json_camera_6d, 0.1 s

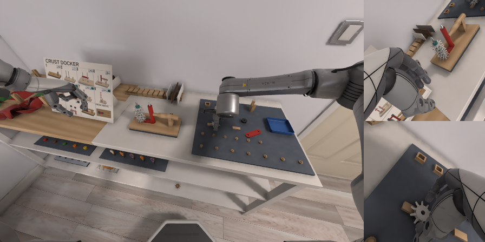R 177 13 687, 0 70 72, 28 -69 67, 28, tips 15 20 122, 17 82 123, 7 47 80, -11 43 71. L -404 -43 497, 0 70 72, -63 56 -54, 30, tips 15 -28 135, 26 -74 136, 7 -74 135, -11 -44 71. Base. Head 0 46. Camera 531, 0 -70 -72
{"right": {"position": [0.177, 0.013, 0.687], "rotation": [-0.961, -0.201, 0.191, 0.277, -0.688, 0.671], "gripper": 0.028, "thumb": [0.015, 0.020, 0.122], "index": [0.017, 0.082, 0.123], "middle": [0.007, 0.047, 0.080], "ring": [-0.011, 0.043, 0.071]}, "left": {"position": [-0.404, -0.043, 0.497], "rotation": [0.780, 0.448, -0.436, -0.626, 0.562, -0.542], "gripper": 0.030, "thumb": [0.015, -0.028, 0.135], "index": [0.026, -0.074, 0.136], "middle": [0.007, -0.074, 0.135], "ring": [-0.011, -0.044, 0.071]}, "base": [0.000, 0.000, 0.000], "head": [0.002, 0.797]}

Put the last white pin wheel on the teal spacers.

{"right": {"position": [0.177, 0.017, 0.691], "rotation": [-0.961, -0.201, 0.191, 0.277, -0.689, 0.670], "gripper": 0.028, "thumb": [0.014, 0.020, 0.122], "index": [0.017, 0.082, 0.123], "middle": [0.007, 0.047, 0.080], "ring": [-0.011, 0.043, 0.071]}, "left": {"position": [-0.404, -0.043, 0.497], "rotation": [0.780, 0.448, -0.436, -0.625, 0.562, -0.542], "gripper": 0.030, "thumb": [0.015, -0.028, 0.135], "index": [0.026, -0.074, 0.136], "middle": [0.007, -0.074, 0.135], "ring": [-0.011, -0.044, 0.071]}, "base": [0.000, 0.000, 0.000], "head": [0.003, 0.797]}
